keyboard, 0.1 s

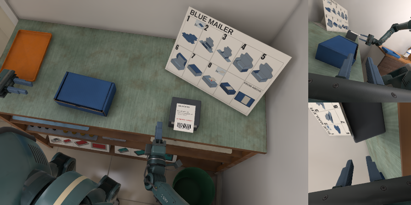R 28 903 292, 7 9 99, -11 99 -8, 30. L -496 867 441, 98 0 -22, -21 -22 -95, 30. Base. Camera 984, 1 92 40, 100 -1 0

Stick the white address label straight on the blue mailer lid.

R> d9 f3 s1 i2 e1 l2
